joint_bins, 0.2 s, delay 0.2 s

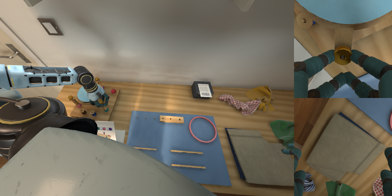R joints 57 95 -61 113 91 -85 -41, 378 -440 282, 0 0 -100, 50 87 1, 112, tips 19 -66 131, 19 66 131, -19 66 131, -19 -66 131. L joints 65 104 -101 122 81 -57 -170, 277 423 139, -1 -8 -100, 99 -14 0, 13, tips 19 14 130, 19 -15 131, -19 0 129, -19 7 131. Torso joints 808. Base. Head 29 57. Camera 112 33 714, 47 26 -84, 48 -88 0

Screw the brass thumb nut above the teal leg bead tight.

128 128 128 128 128 128 128 255 128 128 128 128 128 128 128 128 128 128 128 128 128 128 128 128 128 128 128 0 128 130 129 128 125 130 128 126 130 128 131 130 128 128 128 128 128 128
